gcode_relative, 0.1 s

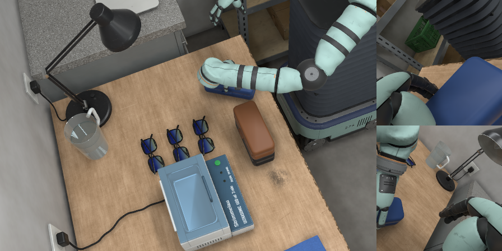R 465 44 225, 0 0 -100, 100 0 0, 81, tips 13 -10 103, 18 89 104, 3 89 105. L 519 155 52, 0 0 -100, 59 81 0, 68, tips 13 2 105, 18 -79 105, 4 -79 105. Camera 728 1006 1359, -1 -49 -87, -94 30 -16

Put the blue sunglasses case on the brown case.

T2 G91 G1 X-0.3 Y0.2 Z8.6 A0.0 B0.0 C0.0 S53.1
T2 M100 (thumb) -0.4 1.0 0.0
